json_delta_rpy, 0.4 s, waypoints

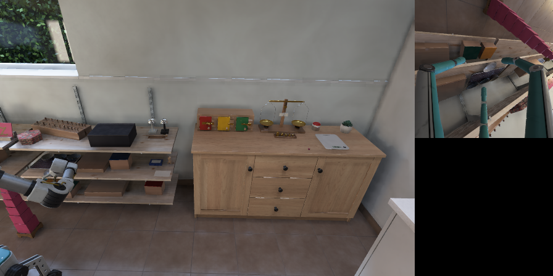R 603 -14 130, 32 65 -69, -6 74 67, 100, tips 0 -58 200, 48 28 200, -48 28 200. Base. Camera -356 -1338 1166, 85 20 -50, 24 -97 1

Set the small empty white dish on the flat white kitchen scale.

{"arm": {"position": {"x": 13.1, "y": -3.0, "z": -10.0}, "rotation": {"roll": 1.9, "pitch": -1.3, "yaw": -0.9}, "grip": 0.59, "thumb": {"thumb_x": 0.0, "thumb_y": -1.0, "thumb_z": -0.4}, "index": {"index_x": 3.4, "index_y": 1.2, "index_z": -0.2}, "middle": {"middle_x": -2.0, "middle_y": 1.0, "middle_z": -0.3}}, "base": {"forward": -1.0, "left": 0.2, "turn_left": 0.0}}
